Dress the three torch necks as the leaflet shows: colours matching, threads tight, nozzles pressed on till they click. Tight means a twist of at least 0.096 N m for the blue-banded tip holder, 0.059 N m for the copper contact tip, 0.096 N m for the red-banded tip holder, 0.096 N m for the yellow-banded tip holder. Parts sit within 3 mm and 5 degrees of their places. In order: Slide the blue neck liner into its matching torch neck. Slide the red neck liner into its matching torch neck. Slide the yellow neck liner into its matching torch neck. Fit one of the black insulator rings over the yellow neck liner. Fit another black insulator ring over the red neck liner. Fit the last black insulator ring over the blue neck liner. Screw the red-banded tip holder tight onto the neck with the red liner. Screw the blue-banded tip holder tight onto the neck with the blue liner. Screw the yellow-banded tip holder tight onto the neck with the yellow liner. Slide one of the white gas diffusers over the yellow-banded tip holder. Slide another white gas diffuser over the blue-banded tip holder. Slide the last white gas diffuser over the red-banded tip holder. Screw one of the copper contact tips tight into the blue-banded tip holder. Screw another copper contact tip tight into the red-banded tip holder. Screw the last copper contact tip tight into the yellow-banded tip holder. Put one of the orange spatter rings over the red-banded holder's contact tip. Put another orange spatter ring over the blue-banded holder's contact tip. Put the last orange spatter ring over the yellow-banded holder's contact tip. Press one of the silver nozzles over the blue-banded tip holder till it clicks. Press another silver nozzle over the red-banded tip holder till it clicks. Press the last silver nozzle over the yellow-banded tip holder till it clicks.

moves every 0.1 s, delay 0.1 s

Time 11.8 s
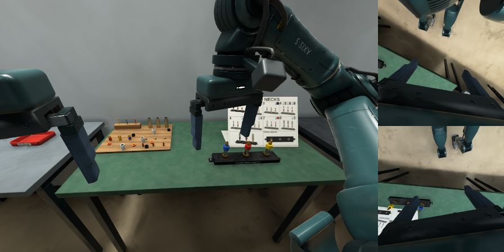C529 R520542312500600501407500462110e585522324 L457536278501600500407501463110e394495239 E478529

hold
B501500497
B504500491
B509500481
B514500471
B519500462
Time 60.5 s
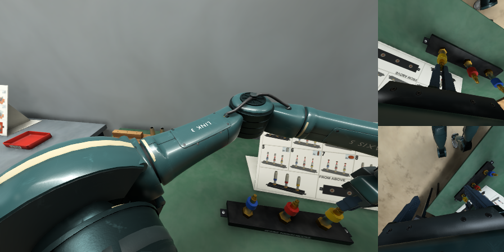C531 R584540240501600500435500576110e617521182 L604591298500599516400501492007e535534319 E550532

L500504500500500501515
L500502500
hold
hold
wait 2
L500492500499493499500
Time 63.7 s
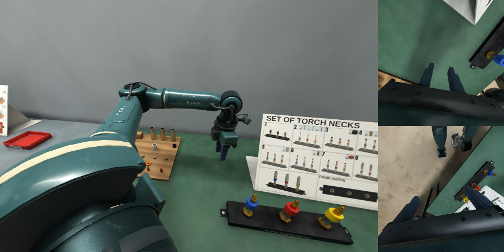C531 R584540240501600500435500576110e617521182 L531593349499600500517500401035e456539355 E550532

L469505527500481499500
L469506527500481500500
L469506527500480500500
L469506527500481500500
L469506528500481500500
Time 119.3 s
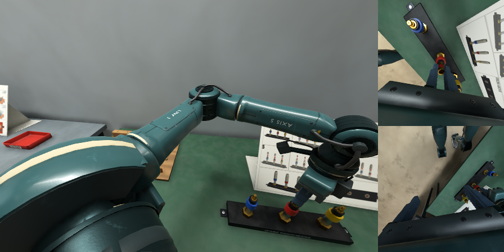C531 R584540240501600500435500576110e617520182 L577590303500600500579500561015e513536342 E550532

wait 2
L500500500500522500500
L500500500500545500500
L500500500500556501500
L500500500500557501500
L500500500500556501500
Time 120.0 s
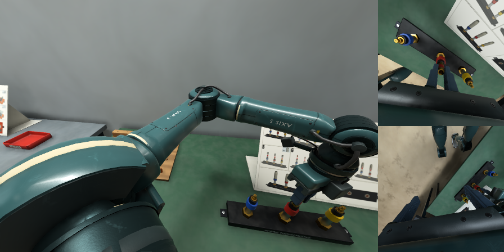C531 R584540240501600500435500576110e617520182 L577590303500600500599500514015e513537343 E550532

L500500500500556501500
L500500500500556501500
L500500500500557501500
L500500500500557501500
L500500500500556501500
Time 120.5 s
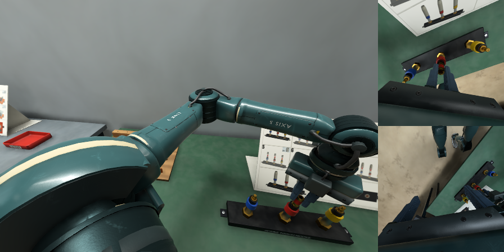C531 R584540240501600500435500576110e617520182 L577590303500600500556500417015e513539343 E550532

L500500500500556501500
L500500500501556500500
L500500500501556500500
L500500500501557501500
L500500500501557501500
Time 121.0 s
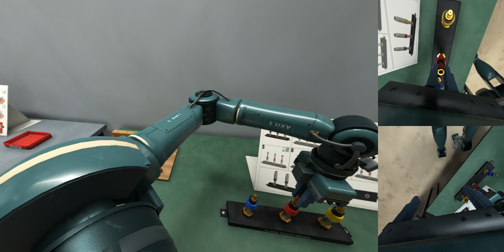C531 R584540240501600500435500576110e617520182 L577590302500600500469500405015e513540343 E550532

L500500500500556501500
L500500500500557500500
L500500500500557500500
L500500500500556501500
L500500500501557501500
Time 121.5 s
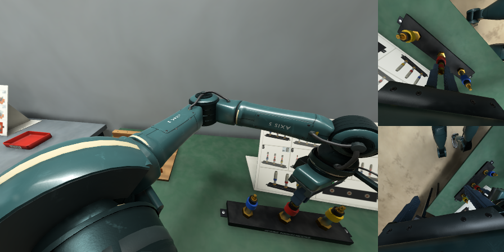C531 R584540240501600500435500576110e617520182 L577590303500600500403500477015e513542343 E550532

L500500500501557501500
L500500500500556501500
L500500500500556501500
L500501500500556501500
L500501500500557501500
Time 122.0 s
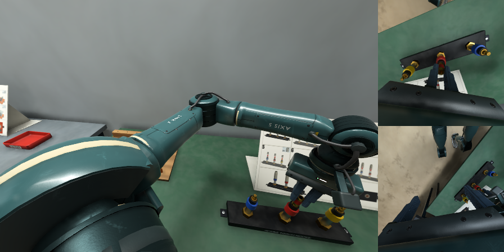C531 R584540240501600500435500576110e617520182 L577590302500600500430500571015e513542343 E550532

L500501500501557501500
L501501500501556501500
L501501500501552501515
L501500500500534500508
L500500500500514500500
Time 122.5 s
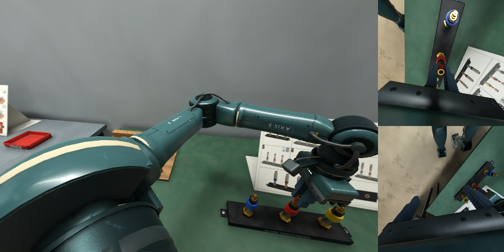C531 R584540240501600500435500576110e617520182 L577591303500600500522500598020e514543343 E550532

hold
hold
hold
L500500500500477500500e500496500
L500500500500454500500
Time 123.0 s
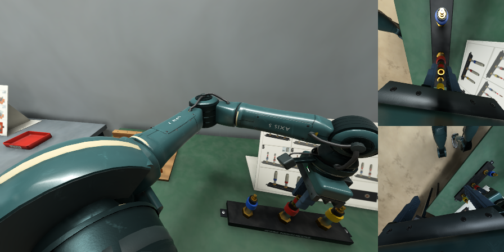C531 R584540240501600500435500576110e617520182 L577591303500600500531500595023e513543343 E550532

L500500500500444500500
L500500500500443499500
L500499500500443499500
L500499500500443499500
L500500500500443499500
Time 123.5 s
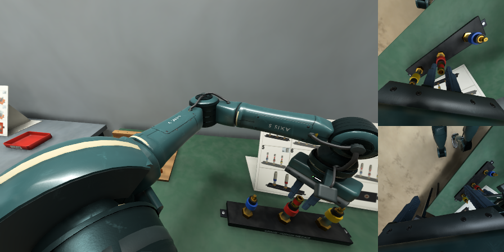C531 R584541240501600500435500576110e617521182 L577591303500600500429500570023e513543343 E550532

L500500500500444499500
L500500500499444499500e501496499
L500500500499444500500
L500500500499443500500
L500500500500443499500
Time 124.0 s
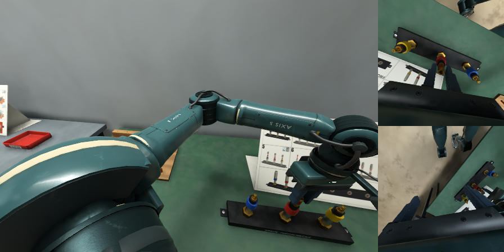C531 R584540240501600500435500576110e617520182 L577590302500600500401500487023e513541343 E550532

L500500500500443499500
L500500500500443500500
L500500500500444500500
L500500500500443499500
L500500500500444499500
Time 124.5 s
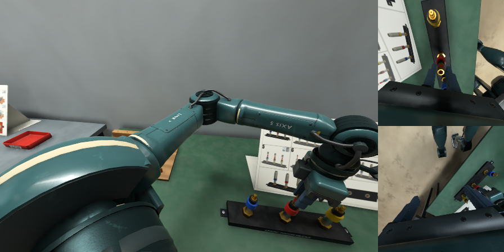C531 R584540240501600500435500576110e617520182 L577590302500600500460500408023e513540342 E550532

L500500500500444499500
L500500500500444500500
L500500500500444500500e498495501
L500500500500443499500
L500500500500443499500
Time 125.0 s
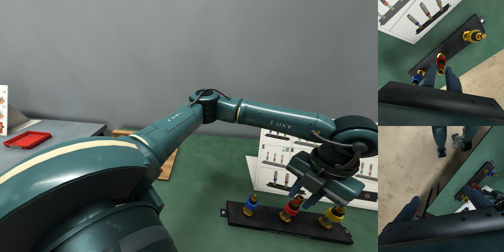C531 R584540240501600500435500576110e617520182 L577590303500600500557500418023e513539342 E550532

L500500500500444500500
L500500500499444500500
L500500500500444499500
L499500500500443499500
L500500500500443500500
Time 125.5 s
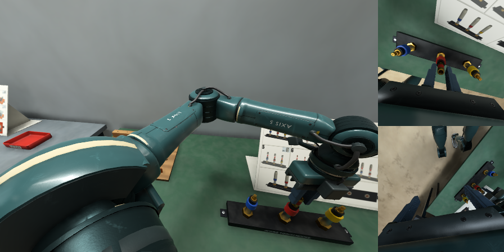C531 R584540240501600500435500576110e617520182 L577591302500600500600500506023e513538343 E550532

L500500500500447500500
L500500500500467500500
L500500500500487500500
hold
L500500500500500500484
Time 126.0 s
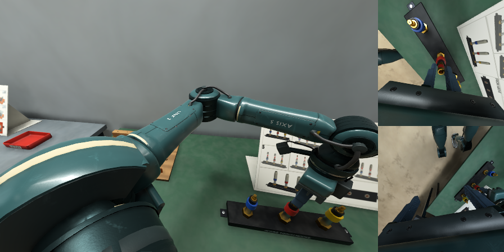C531 R584540240501600500435500576110e617520182 L577591302500600500578500562023e513538342 E550532

hold
hold
hold
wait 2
L500500500500523500500
L500500500500546500500
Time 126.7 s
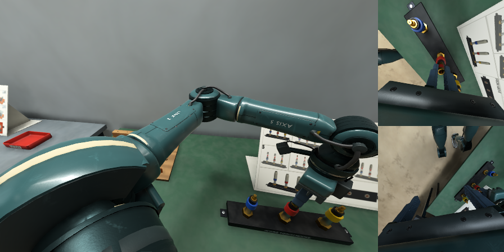C531 R584540240501600500435500576110e617520182 L577591302500600500580500560015e513538342 E550532

L500500500500555500500
L500500500500555500500
L500500500500556501500
L500500500500557501500
L500500500500557501500
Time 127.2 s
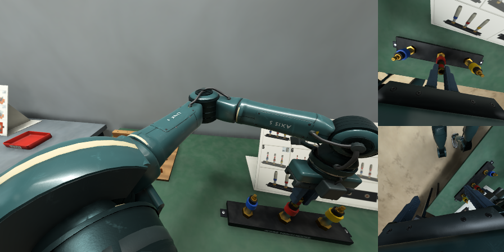C531 R584540240501600500435500576110e617520182 L577591302500600500597500475015e513539343 E550532

L500500500500557501500e500500500
L500500500500557501500
L500500500501556501500
L500500500501557500500
L500500500500557500500
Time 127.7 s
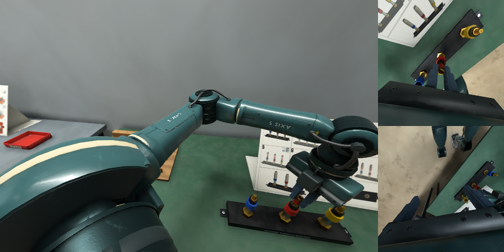C531 R584540240501600500435500576110e617520182 L577591302500600500529500404015e513540343 E550532

L500500500501557501500
L500500500501556501500
L500500500500557501500
L500500500500556500500
L500500500500557500500
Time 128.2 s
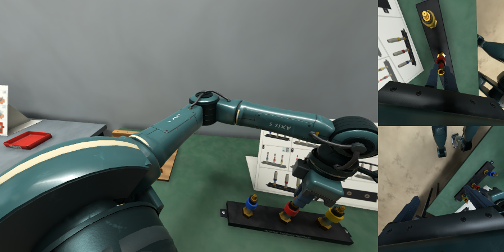C531 R584540240501600500435500576110e617520182 L577591303500600500433500425015e513541343 E550532

L500500500500556501500
L500500500501557501500
L500501500501557501500
L500501500500557501500
L500501500500557501500
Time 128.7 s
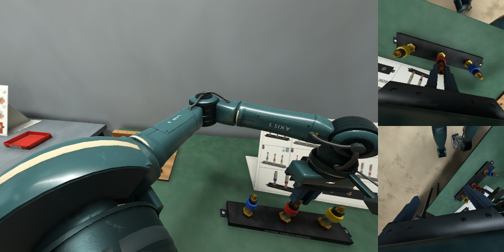C531 R584540240501600500435500576110e617520182 L577591303500600500404500528015e513542343 E550532

L500501500500556501500
L500501500501556501500
L500501500501556501500
L500501500501557501500
L500501500501557501500
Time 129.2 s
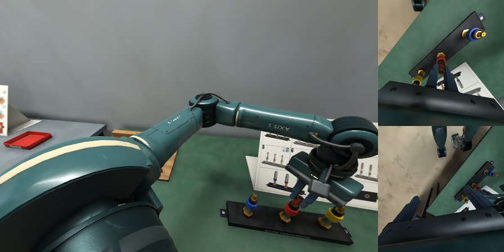C531 R584540240501600500435500576110e617520182 L577591303500600500464500593015e513543343 E550532

L500501500501553501515
L500501500501534501508
hold
L500499500500502500500
L500499500
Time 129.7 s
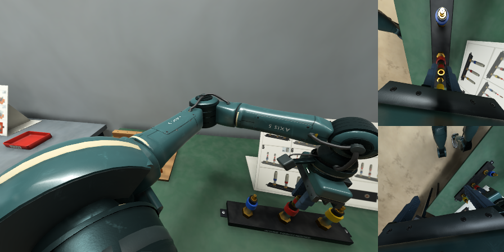C531 R584540240501600500435500576110e617520182 L577591303500600500534500594023e513543343 E550532

hold
hold
L500500500500477500500
L500500500500454500500
L500500500500443499500e501495499
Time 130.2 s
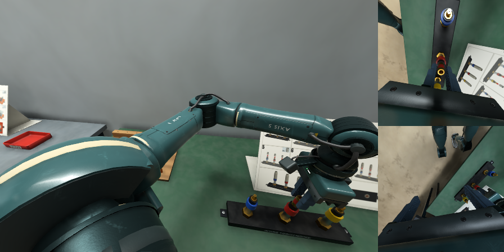C531 R584540240501600500435500576110e617520182 L577591302500600500513500599023e513543343 E550532

L500500500500443499500
L500499500500443499500
L500500500499443500500
L500500500499443500500
L500500500500443499500
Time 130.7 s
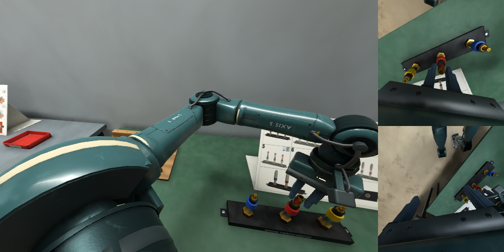C531 R584540240501600500435500576110e617520182 L577590303500600500422500563023e513541343 E550532

L500500500500442499500
L500500500500443499500
L500500500500443500500
L500500500500443500500
L500500500500443499500
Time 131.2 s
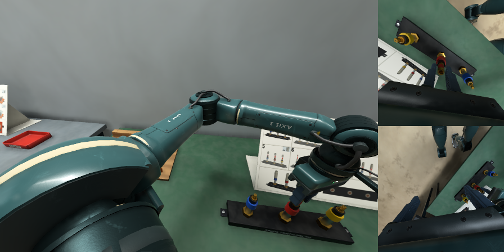C531 R584540240501600500435500576110e617520182 L577590302499600500406500465023e513541342 E550532

L500500500500443499500
L500500500500442499500
L500500500500443499500
L500500500500444499500e500496500
L500500500500442499500
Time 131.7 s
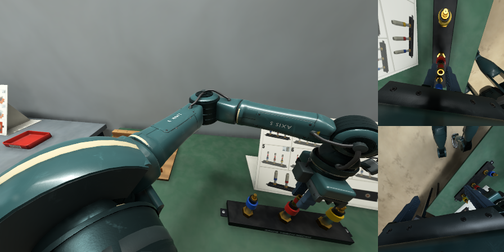C531 R584540240501600500435500576110e617520182 L577590302500600500482500402023e513540343 E550532

L500500500500442499500
L500501500499447500500
L500500500499466500500
L500500500500487500500
hold
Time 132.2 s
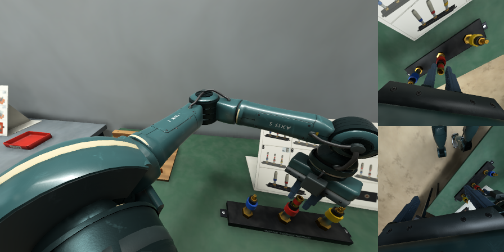C531 R584541240501600500435500576110e617520182 L577591302500600500560500420023e513540343 E550532

L500500500500500500484
hold
hold
hold
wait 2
L500500500500523500500
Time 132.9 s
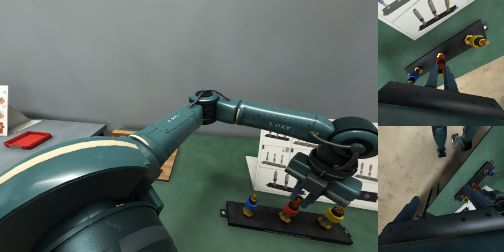C531 R584541240501600500435500576110e617520182 L577591302500600500560500420015e513540343 E550532

L500500500500546500500
L500500500500556500500
L500500500500557501500
L500500500501557501500
L500500500501557501500
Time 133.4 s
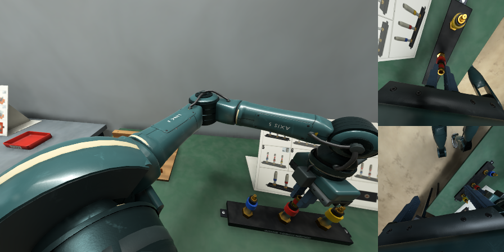C531 R584541240501600500435500576110e617520182 L577591303500600500481500402015e513541343 E550532

L500500500500557500500
L500500500500557500500
L500499500500557501500
L500499500501557501500
L500499499501557500500
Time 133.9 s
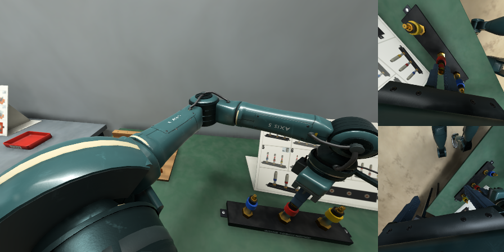C531 R584541240501600500435500576110e617520182 L577591303500600500410500456015e513542343 E550532

L500499499500557500500
L500499499500557501500
L500499500500557501500
L500499500500557501500
L500499500500558500500
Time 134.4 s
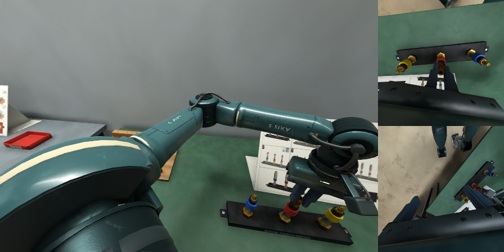C531 R584541240501600500435500576110e617520182 L577591302500600500415500553015e513543343 E550532

L500499500501559500500
L500500500501557500500
L500500500501558501500
L500500499500555501500
L500500500500535501500
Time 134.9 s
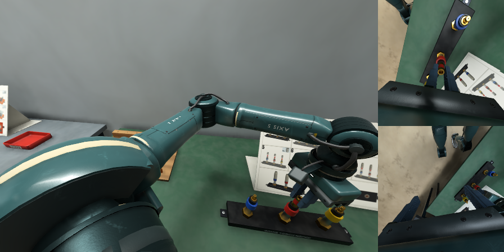C531 R584541240501600500435500576110e617520182 L577591303501600500502500600016e513543343 E550532

hold
L500500500501503500500
hold
L500500500500501500515
hold
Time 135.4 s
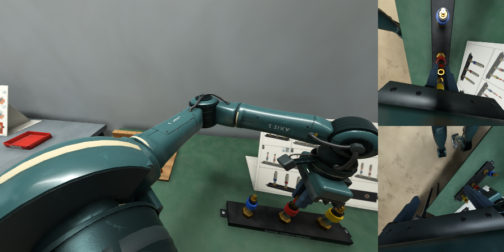C531 R584541240501600500435500576110e617520182 L577591302500600500532500595018e513543343 E550532

L500500500
L500500500
hold
hold
L500500500500477500500
L500498500500456500500
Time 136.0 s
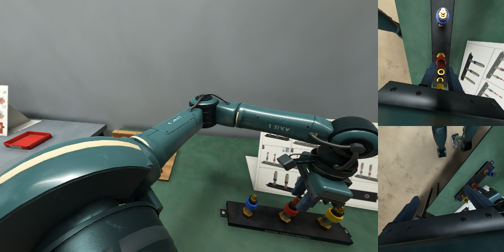C531 R584541240501600500435500576110e617520182 L577591302500600500530500595030e513543343 E550532

L499488500500458500500e499488500
L496478502500471499500e496485502
L480478510500479500500
L462486518500480500500
L450496523500480500500
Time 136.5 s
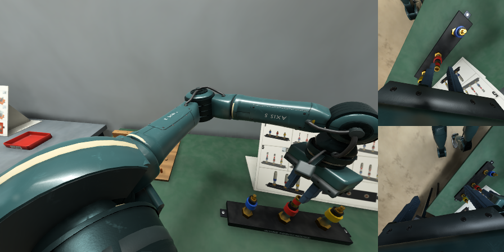C531 R584541240501600500435500576110e617520182 L571584305500600500470500595030e510539344 E550532

L447502524500480500500
L448505523499481501500
L448505523499481501500
L447505524499480501500
L447505524500480500500
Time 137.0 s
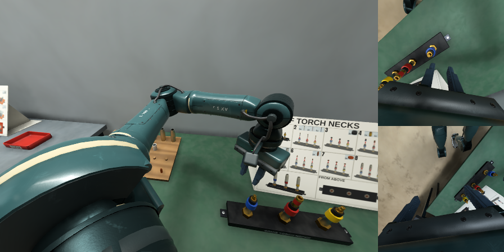C531 R584541240501600500435500576110e617520182 L544585317500600500438500579030e483541355 E550532

L448505523500481500500
L448505523500481501500
L448505524499480501500
L448505524500480500500
L448505524500481500500
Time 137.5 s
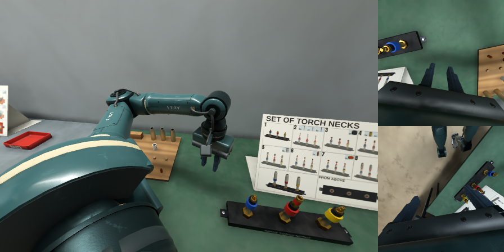C531 R584541240501600500435500576110e617520182 L517587330501600500414501552030e449543353 E550532

L448505524500481501500
L449505524500481501500
L449505524500480501500e448502461
L448505525500480500500e453504458
L449505525500480500500e460503458
